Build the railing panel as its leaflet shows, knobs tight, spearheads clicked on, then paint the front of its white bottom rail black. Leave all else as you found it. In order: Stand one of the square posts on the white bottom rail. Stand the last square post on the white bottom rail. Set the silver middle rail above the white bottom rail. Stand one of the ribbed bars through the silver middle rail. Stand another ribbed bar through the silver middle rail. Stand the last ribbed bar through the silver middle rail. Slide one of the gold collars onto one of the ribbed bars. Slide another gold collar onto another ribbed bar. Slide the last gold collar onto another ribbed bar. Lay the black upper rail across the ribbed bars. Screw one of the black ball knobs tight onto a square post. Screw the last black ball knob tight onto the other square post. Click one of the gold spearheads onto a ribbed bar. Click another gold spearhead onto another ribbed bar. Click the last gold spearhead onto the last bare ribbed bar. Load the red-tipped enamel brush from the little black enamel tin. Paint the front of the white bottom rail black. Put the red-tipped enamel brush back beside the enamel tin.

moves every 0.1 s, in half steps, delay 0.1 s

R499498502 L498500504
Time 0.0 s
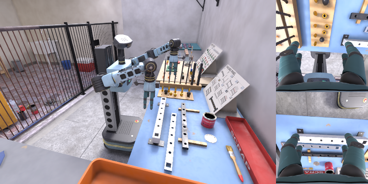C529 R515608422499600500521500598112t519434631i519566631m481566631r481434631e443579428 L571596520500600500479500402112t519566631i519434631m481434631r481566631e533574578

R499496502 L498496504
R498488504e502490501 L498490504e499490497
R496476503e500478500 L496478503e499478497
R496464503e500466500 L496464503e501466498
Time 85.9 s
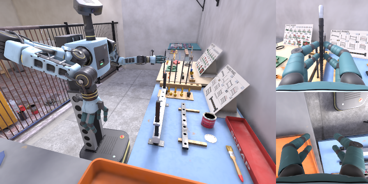C529 R451599365500600501539500592059t519462631i519537631m481537631r481463631e381517376 L558580554600502498498502400007t519510631i519486631m481487631r481511631e440591596

L448456382498556499500e530394567
L448458382498556499500e544386561
L449458380497556501500e554384550
L447460379497556501500e562384537
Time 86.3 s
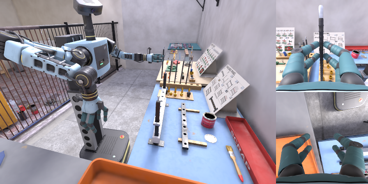C529 R451599365500600501539500592059t519462631i519537631m481537631r481463631e381517376 L551573536595501470470502405007t519510631i519486631m481487631r481511631e444577606

L449460376497558501500e571386523
L450464377498556499500e571410510
L455468381500554500500e563460493
L460472385500548500500
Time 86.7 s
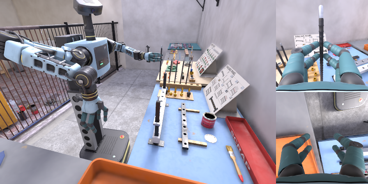C529 R451599365500600501539500592059t519462631i519537631m481537631r481463631e381517376 L543567516583500444444500417007t519510631i519486631m481487631r481511631e454560610

L461476388500536500500e559540470
L461480386e578532462
L462484384498512499500e595522450
L462488371e620508431
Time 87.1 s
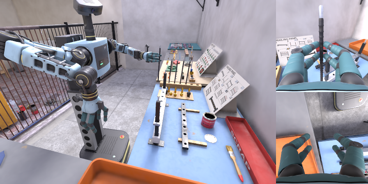C529 R451599365500600501539500592059t519462631i519537631m481537631r481463631e381517376 L538564501572500431431500428007t519510631i519486631m481487631r481511631e463563607

L458492356e634510405
L457494344e640510379
L453498338e633512357
L454498336e617514339
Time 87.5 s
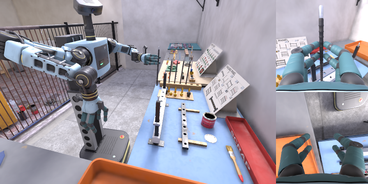C529 R451599365499600501539500592059t519462631i519537631m481537631r481463631e381517376 L532562477571499430430499429007t519510631i519486631m481487631r481510631e482566594

L454498336e595520328
L454498336503502499500e572524322
L454498336e550524318
L454496336e530518317
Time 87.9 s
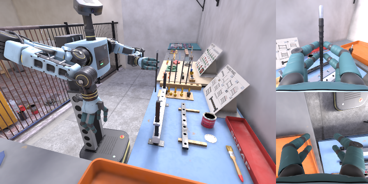C529 R451599365499600501539500592059t519462631i519537631m481537631r481463631e381517376 L526563451571500429429500429007t519510631i519486631m481487631r481510631e498569569

L454498336e512512322
L455496339e496506327
L459496345e476512338
L472496360e462518358
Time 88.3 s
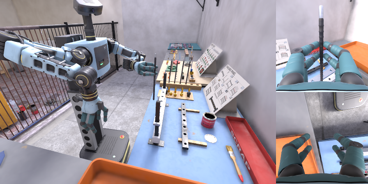C529 R451600365500600501539500592059t519462631i519537631m481537631r481463631e381517376 L521563429571500429429500429007t519510631i519486631m481487631r481510631e502572541

L491498380e454524383
L517500408e458524416
L539504437
L545512462
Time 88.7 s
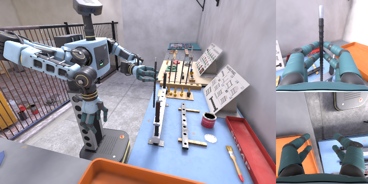C529 R451600364500600501539500592059t519462631i519537631m481537631r481463631e381517376 L520563407571500429429500429007t519510631i519486631m481487631r481511631e496575522

L538518481
L521516492
hold
hold
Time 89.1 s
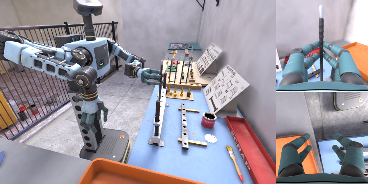C529 R451600365500600501539500592059t519462631i519537631m481537631r481463631e381517376 L525566403570500429429500430007t519510631i519486631m481487631r481510631e494576518

L499500502
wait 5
L496496503
hold
hold
L497508501m500504499r500497499
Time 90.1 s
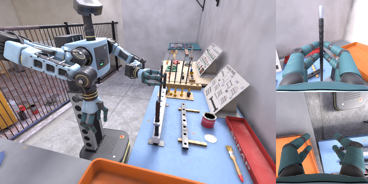C529 R451600365500600501539499592059t519462631i519537631m481537631r481463631e381517376 L526566403570500429429500430007t519510631i519486631m481487631r481510631e494576518

L496524500501500498500
L496544500
L496562500
L496584503e480530504
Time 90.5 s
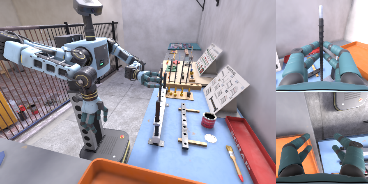C529 R451600365500600501539499592059t519462631i519537631m481537631r481463631e381517376 L525569403570500429429501430007t519510631i519486631m481487631r481511631e493578518

L498600504e477534502
L498602504e475534501
L496594503e477530498
L496580503
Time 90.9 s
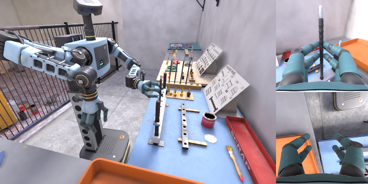C529 R451600365500600501539499592059t519462631i519537631m481537631r481463631e381517376 L525585403570500429429501430007t519510631i519486631m481487631r481511631e490583519

L496572503
L498562504
L498554504
L498536504
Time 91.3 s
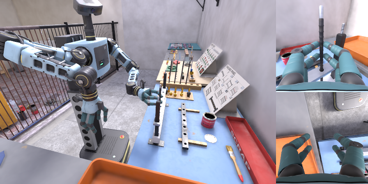C529 R451599365500600501539499592059t519462631i519537631m481537631r481463631e381517376 L525596403570500429429501430007t519510631i519486631m481487631r481511631e486587518

hold
hold
hold
hold
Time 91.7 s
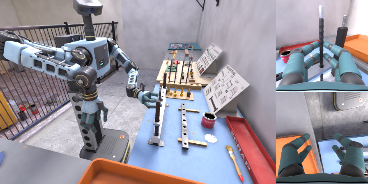C529 R451600365500600501539499592059t519462631i519537631m481537631r481463631e381517376 L525600403570500429429501430007t519510631i519486631m481487631r481511631e485588518

hold
L499498502t500498499i500502499m500502499r500498499
Lt500501500i500501500m500499500r500499500
Lt500502500i500498500m500498500r500502500
Lt500504500i500496500m500496500r500505500
Lt500510500i500490500m500491500r500511500
Li500493500m500494500r500509500
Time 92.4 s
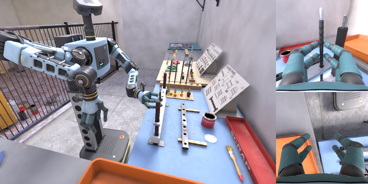C529 R451599365500600501539499592059t519462631i519537631m481537631r481463631e381517376 L525600403570500429429501430011t519512631i519485631m481485631r481513631e485588518

Li500497500
Lt500502500r500502500
L491500509
L479500521
